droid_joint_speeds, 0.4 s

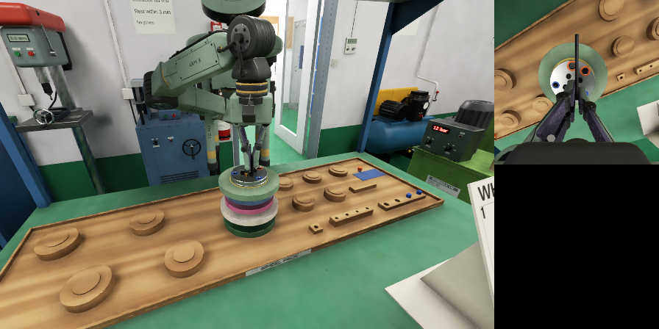R joints 48 109 -70 93 111 -108 -119, 709 17 192, 0 0 -100, 16 99 0, 4. Torso joints 617. Base. Camera 1175 -23 418, -89 6 -45, 7 100 -1

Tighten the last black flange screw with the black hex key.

[0.01, -0.08, 0.05, 0.02, -0.05, -0.05, -1.16, 1.00, -0.004, 0.000, 0.000, 0.000]
